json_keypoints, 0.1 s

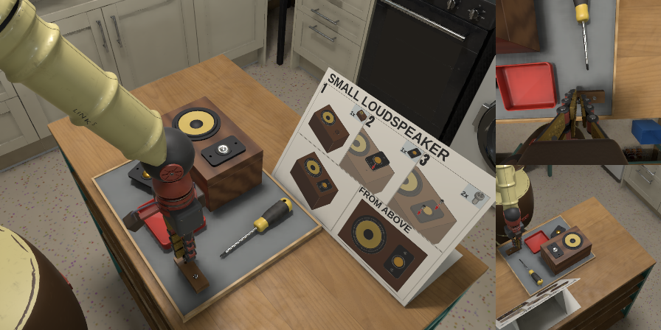R 381 -232 67, 0 0 -100, -24 -97 0, 7. Camera 120 -608 803, 52 43 -74, 64 -77 0
{"arm": {"points": [380.7, -232.5, 187.0, 384.1, -219.0, 67.0, 377.5, -245.6, 67.0]}}

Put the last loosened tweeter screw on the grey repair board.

{"arm": {"points": [379.9, -232.5, 182.4, 382.5, -222.7, 62.4, 377.8, -242.1, 62.4]}}
